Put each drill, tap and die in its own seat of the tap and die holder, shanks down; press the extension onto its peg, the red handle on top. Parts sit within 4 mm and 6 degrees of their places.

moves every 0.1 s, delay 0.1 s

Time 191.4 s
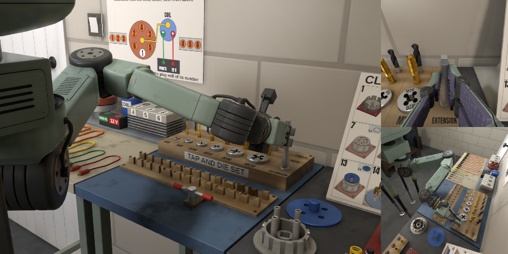C517 R561573469557535574579500439011e451537473

hold
R500500500
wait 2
R500502500
R500505500
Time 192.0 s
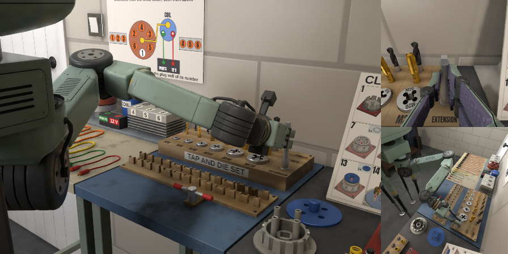C517 R561574469557536574579500439011e451538473

R501505500
R501505500
R500505500
hold
hold
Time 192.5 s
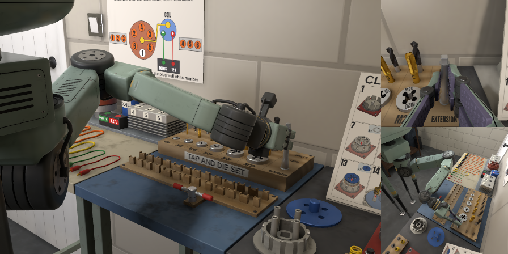C517 R561574469557534575579500439011e452538473

R500502500
R500499500
R500498500
hold
hold
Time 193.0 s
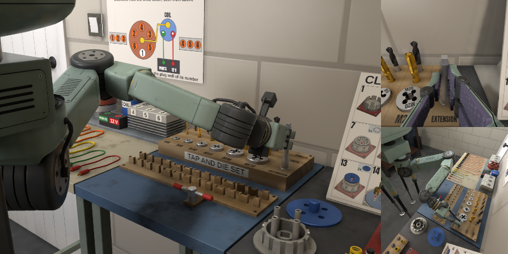C517 R561574469557535574579501439011e452538473

R500499500
R500500500500500500515
R500501500500500500512
hold
hold
